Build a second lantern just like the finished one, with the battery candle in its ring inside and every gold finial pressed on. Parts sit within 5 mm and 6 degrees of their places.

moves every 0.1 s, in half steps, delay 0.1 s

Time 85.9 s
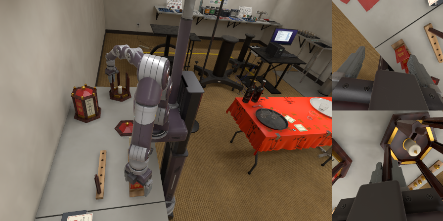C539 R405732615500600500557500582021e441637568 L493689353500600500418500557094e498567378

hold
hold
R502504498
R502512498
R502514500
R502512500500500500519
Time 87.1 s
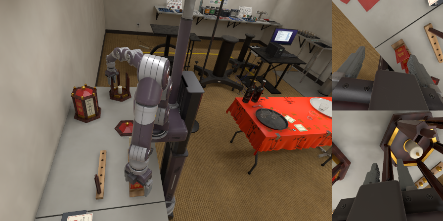C539 R405735615500600500557500582040e441641568 L493689353500600500418500557094e498567378

R502458498
R500434498
R501422496
R505420485
R506430468
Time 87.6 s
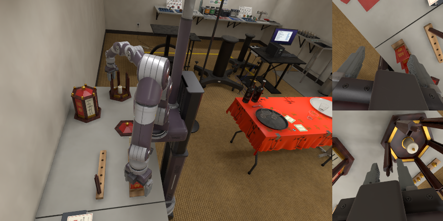C539 R405721615499600501557500582040e442624567 L493689353500600500418500557094e498567378

R509454433500504500500
R515478399498506498500
R519492378498508498500
R519498370500510498500
R521502367498510498500
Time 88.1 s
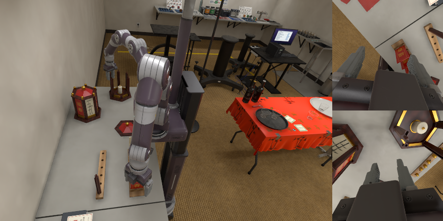C539 R409713591499600501561500579040e442603554 L493689353500600500418500557094e498567379

R520502365498512498500
R518502366498512500500
R519504368498512500500
R521504367498514498500
R521502367498514498500
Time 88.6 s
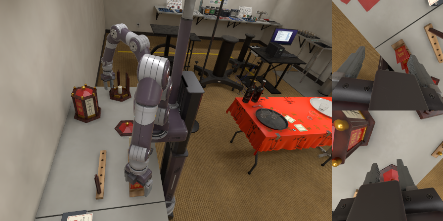C539 R413714556500600502569499572040e440593536 L493689353500600500418500557094e498567379

R519502368496514501500
R519504368496514501500
R519504368498514500500
R519502368498516500500
R519502368496516501500
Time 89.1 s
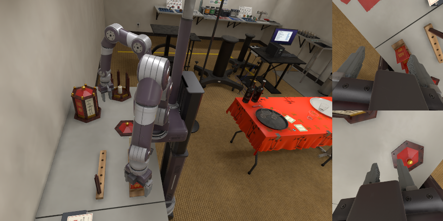C539 R418715520500600502578499562040e438590513 L493689353500600500418500557094e498567379

R520504365496516499500
R521504367496516499500
R519502368496516501500
R519502368498514500500
R520502365498514498500
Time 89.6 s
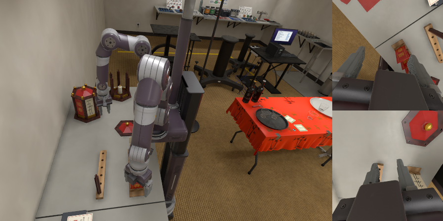C539 R423715485500600501587500549040e440590487 L493689352500600500418500557094e498567379

R520502365496516499500
R521502367496516499500
R521502367496514499500
R521502367496514499500
R521502369496514499500
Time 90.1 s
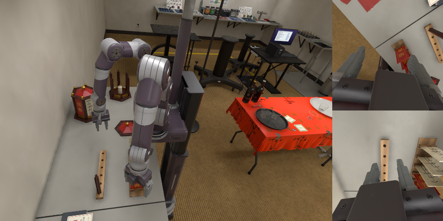C539 R428716449500600502593500537040e448595464 L493689352500600500418500557094e498567379

R521502369496512499500
R521502367496512501500
R521502367498512500500
R519502368498510498500
R519502370496510499500
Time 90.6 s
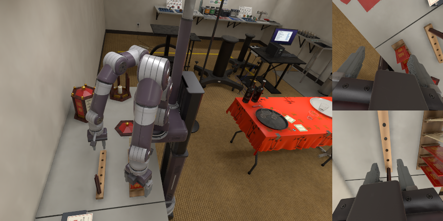C539 R433717413500600502597500526040e455605447 L493689352500600500418500557094e498567379

R518502376496508501500
R519506388498506500500e513536471 Le502506510
R514510416498506498500
R510514445
R505508475
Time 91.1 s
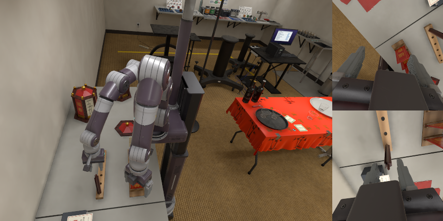C539 R437719385500600501598499519040e458620435 L493689352500600500418500557094e498567380

R503504493
hold
hold
hold
hold
hold
